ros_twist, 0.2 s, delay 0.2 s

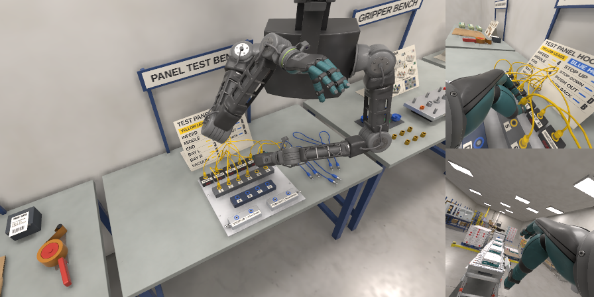R 439 58 738, 47 60 -65, 63 28 72, 96, tips 15 -12 123, 21 106 124, 4 106 125, -13 107 122. L 123 -173 155, -65 -31 -69, -43 90 0, 1, tips 14 -36 123, 17 -59 125, 7 -45 62, -10 -43 56. Base. Camera 1067 -33 1109, -70 -24 -68, -25 97 -9

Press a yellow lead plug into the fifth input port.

right_twist: {linear: {x: 0.000, y: 0.000, z: 0.000}, angular: {x: 0.00, y: 0.00, z: 0.00}}
right_gripper: {position: 0.096}
right_thumb: {thumb_x: 0.000, thumb_y: 0.000, thumb_z: 0.000}
right_index: {index_x: 0.000, index_y: 0.000, index_z: 0.000}
right_middle: {middle_x: 0.000, middle_y: 0.000, middle_z: 0.000}
right_ring: {ring_x: 0.000, ring_y: 0.000, ring_z: 0.000}
left_twist: {linear: {x: 0.000, y: -0.005, z: -0.133}, angular: {x: 0.00, y: 0.00, z: 0.00}}
left_gripper: {position: 0.000}
left_thumb: {thumb_x: 0.000, thumb_y: 0.000, thumb_z: 0.000}
left_index: {index_x: 0.000, index_y: 0.000, index_z: 0.000}
left_middle: {middle_x: 0.000, middle_y: 0.000, middle_z: 0.000}
left_ring: {ring_x: 0.000, ring_y: 0.000, ring_z: 0.000}
cmd_vel: {linear: {x: 0.000, y: 0.000}, angular: {z: 0.00}}
